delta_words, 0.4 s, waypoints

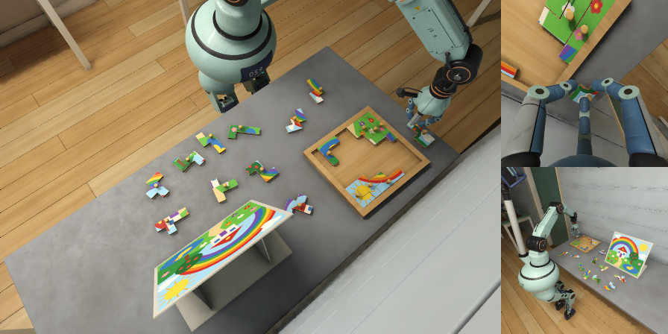R 499 852 550, -1 100 0, 70 0 71, 26, tips 0 -21 147, 19 11 146, -18 11 147. Base. Camera 932, -2 91 42, 100 2 0

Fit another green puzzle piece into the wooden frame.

R right 58 down 18 near 2 ccw 5 open 1t500499500i501500500m500500500 B500500500
